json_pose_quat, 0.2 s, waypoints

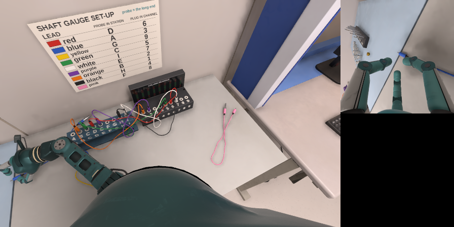R 372 540 926, -8 76 -64, 7 -64 -77, 30, tips 0 -23 153, 20 12 153, -20 12 152. Base. Camera 100 -14 1570, 55 -11 -83, -20 -98 0
{"arm": {"position": [0.372, 0.540, 0.926], "rotation": [0.422, -0.905, -0.047, 0.023], "gripper": 0.030, "thumb": [0.000, -0.023, 0.153], "index": [0.020, 0.012, 0.153], "middle": [-0.020, 0.012, 0.152]}, "base": [0.000, 0.000, 0.000]}

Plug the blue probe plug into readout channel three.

{"arm": {"position": [0.372, 0.540, 0.920], "index": [0.021, 0.012, 0.153], "middle": [-0.020, 0.011, 0.152]}}
